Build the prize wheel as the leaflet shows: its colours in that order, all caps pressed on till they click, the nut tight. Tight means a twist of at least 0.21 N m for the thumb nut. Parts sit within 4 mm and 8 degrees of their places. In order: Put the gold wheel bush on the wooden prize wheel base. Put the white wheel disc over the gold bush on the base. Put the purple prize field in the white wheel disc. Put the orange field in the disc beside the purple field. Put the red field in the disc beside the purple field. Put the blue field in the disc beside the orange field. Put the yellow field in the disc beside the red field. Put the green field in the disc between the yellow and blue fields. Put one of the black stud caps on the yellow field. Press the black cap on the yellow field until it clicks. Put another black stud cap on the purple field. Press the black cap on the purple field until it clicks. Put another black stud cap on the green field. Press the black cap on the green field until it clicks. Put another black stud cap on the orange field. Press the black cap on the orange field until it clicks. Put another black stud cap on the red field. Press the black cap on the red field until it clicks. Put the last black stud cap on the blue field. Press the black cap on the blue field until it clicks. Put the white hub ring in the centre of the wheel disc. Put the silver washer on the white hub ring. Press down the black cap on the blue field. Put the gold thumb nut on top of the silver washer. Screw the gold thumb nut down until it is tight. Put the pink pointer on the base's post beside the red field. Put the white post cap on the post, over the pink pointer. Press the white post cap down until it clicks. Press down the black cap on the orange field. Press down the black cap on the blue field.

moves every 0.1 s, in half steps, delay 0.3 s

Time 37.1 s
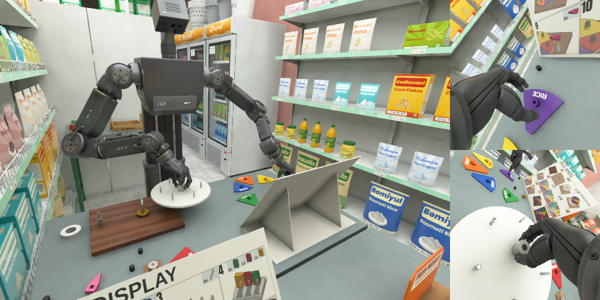C519 R457605449500600500600500491022t513522604i521556605m506557605r492535547l482535543e363571458 L577623497500600501400500500050t513492604i520429605m505430606r492467555l482467550e545549567

R381494447500474500500
R400494453500480500500
R435496469500488500500
R466496483
hold
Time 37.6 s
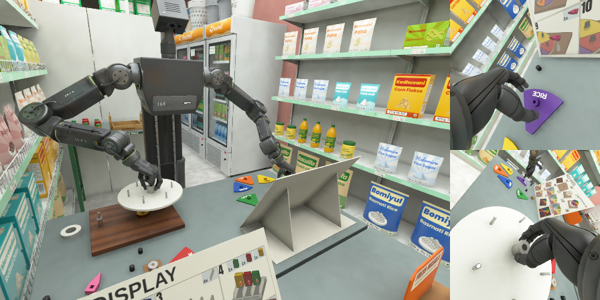C519 R432603438501600500599499513022t513522604i521556605m506557605r491535547l482535543e340545448 L577623497500600501400500500050t513492604i520429605m505430606r492467555l482467550e545549567

hold
hold
hold
hold
hold
R500498504
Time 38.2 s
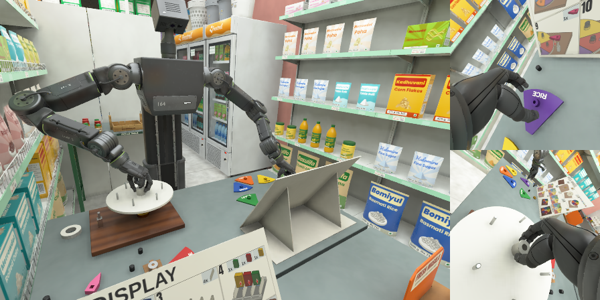C519 R426603434501600500599499516022t513522604i521556605m506557605r491535547l482535543e336535447 L577623497500600501400500500050t513492604i520429605m505430606r492467555l482467550e545549567

hold
hold
R500496504
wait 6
R497512501500502500500
R497526501499504502500
R496538502
R497538501
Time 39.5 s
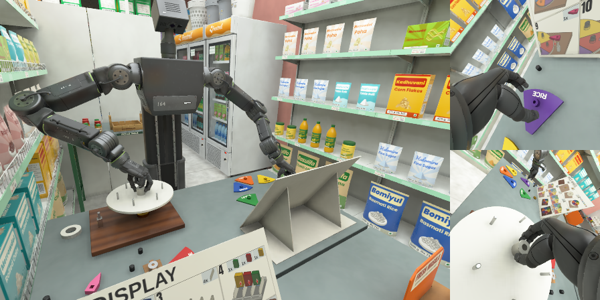C519 R426603435501600500599500516022t513522604i521556605m506557605r491535547l482535543e336535447 L577623497500600501400500500050t513492604i520429605m505430606r492467555l482467550e545549567

R499528502
R500518500498500499500t503516495i498490497r500501500
R502508501
R501502503
R500500504
